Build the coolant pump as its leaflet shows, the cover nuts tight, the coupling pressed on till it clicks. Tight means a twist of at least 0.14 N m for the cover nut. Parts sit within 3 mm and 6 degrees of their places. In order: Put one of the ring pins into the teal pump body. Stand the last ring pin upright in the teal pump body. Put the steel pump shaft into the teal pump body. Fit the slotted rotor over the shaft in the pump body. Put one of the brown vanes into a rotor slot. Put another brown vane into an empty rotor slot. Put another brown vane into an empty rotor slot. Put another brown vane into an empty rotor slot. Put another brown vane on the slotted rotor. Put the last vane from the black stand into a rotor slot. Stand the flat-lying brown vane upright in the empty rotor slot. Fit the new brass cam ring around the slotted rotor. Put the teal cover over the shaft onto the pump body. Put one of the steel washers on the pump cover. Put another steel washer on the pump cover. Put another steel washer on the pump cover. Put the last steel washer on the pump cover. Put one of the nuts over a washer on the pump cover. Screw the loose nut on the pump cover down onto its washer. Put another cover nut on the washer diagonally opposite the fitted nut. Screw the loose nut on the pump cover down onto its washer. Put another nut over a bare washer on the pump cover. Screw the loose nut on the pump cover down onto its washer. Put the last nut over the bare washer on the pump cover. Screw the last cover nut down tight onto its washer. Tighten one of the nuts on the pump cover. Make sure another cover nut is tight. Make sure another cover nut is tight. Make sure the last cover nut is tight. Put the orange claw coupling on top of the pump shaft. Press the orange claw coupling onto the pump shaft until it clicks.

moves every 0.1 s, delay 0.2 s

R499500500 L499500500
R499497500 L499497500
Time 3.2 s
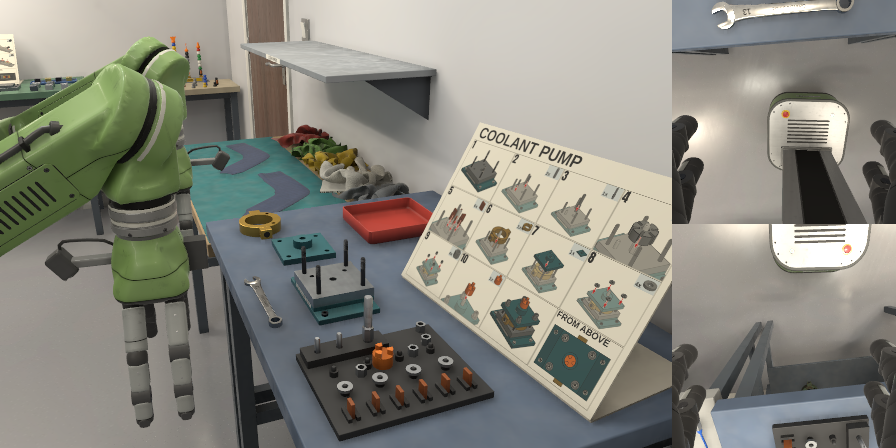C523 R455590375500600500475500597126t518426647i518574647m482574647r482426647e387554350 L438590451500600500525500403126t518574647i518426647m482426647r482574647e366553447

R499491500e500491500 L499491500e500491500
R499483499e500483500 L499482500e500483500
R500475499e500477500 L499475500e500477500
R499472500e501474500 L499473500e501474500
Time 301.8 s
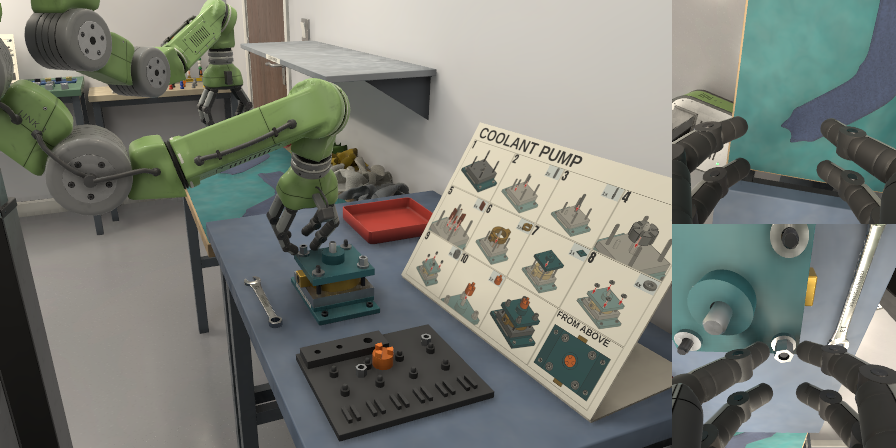C523 R483598472479593531419500442020t519482646i518518647m482517646r482483647e428549425 L431579610500600500586500551055t519535646i518464646m482465647r482535646e402538541

R497499495500442500500
R498499494500442500500
R499499494500441499500
R500499494500442499500
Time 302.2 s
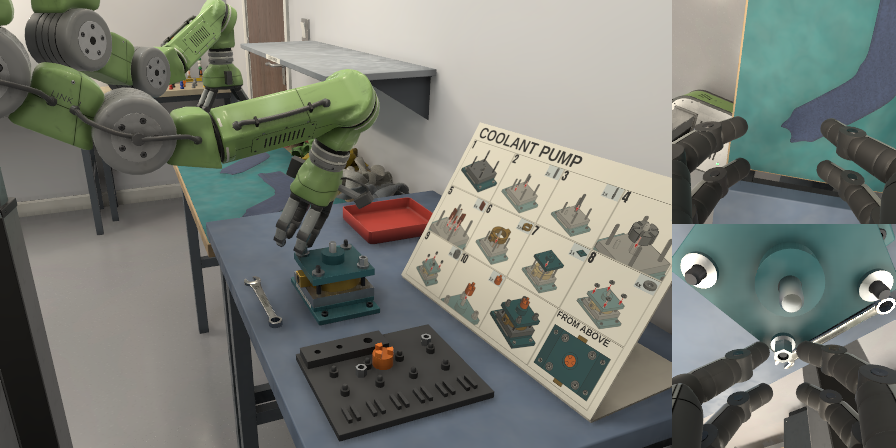C523 R482598470463593505488500401020t519482646i518518647m482517646r482483647e437537433 L431579610500600500586500551055t519535646i518464646m482465647r482535646e402538541

R500500494500446500500
R500500496500465500500
R500500498500486500500
hold
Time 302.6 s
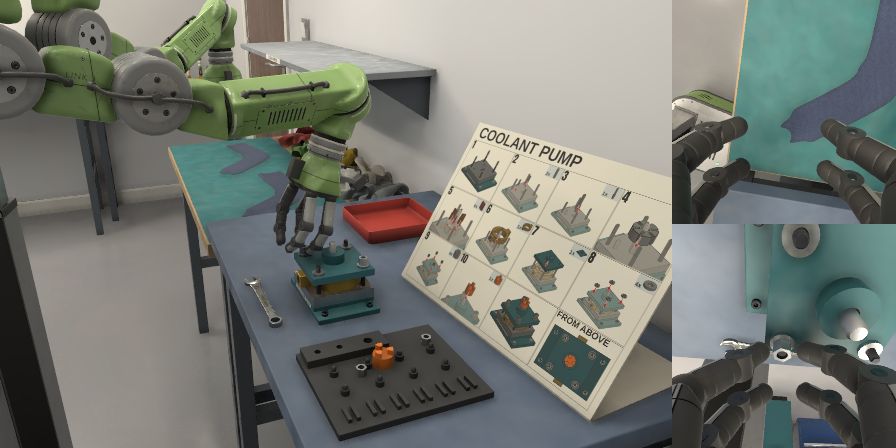C523 R483598467470593477562500421020t519482646i518518647m482517646r482483647e437530438 L431579610500600500586500551055t519535646i518464646m482465647r482535646e402538541

R499499498500500500500
hold
R499500499
hold
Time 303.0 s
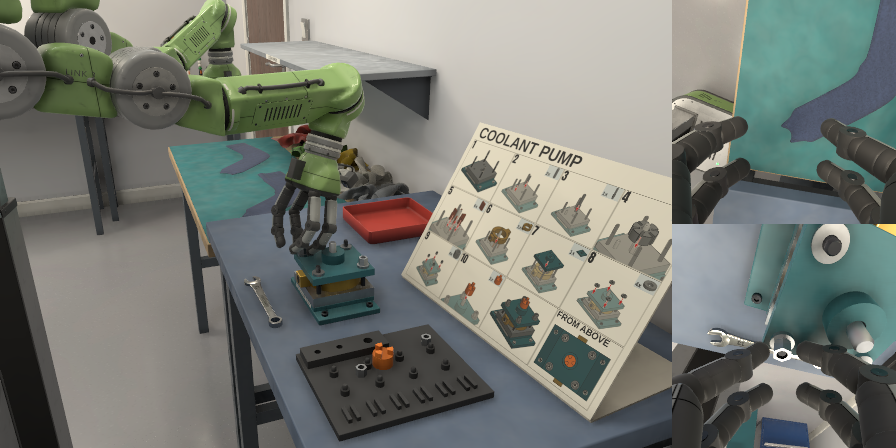C523 R483598467472593475566500425020t519482646i518518647m482517646r482483647e437530438 L431579610500600500586500551055t519535646i518464646m482465647r482535646e402538541

hold
R499499499500501500500t500502500i500497500m500498500r500503500
R499499499500503500500t500505500i500495500m500496500r500505500
R499499499500508500500i500495500m500495500r500505500
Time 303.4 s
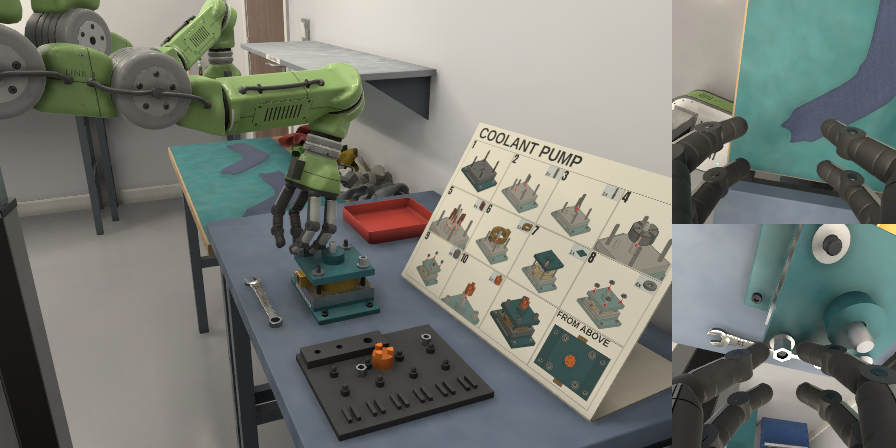C523 R483598467472593475566500424019t519482646i518517647m482517646r482483647e438530438 L431579610500600500586500551055t519535646i518464646m482465647r482535646e402538541

R498499500500515500500t500505500i500496500m500496500r500504500
R498500501500525500500t500504498i500493497m500494497r500507497
R498500501500535500500t500509495i500485493m500487494r500514493
R498500502500545500500t500511494i500481491m500484492r500517492e499509487
